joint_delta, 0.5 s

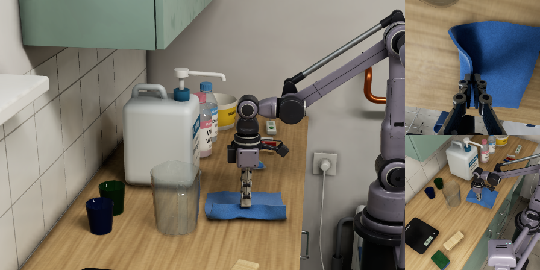R joints -3 3 126 0 90 -7, 349 21 47, 0 1 -100, 17 -98 -1, 3. Camera 207 1524 767, 15 -93 -34, -99 -16 0

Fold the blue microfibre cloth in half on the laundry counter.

R647554510496499353497
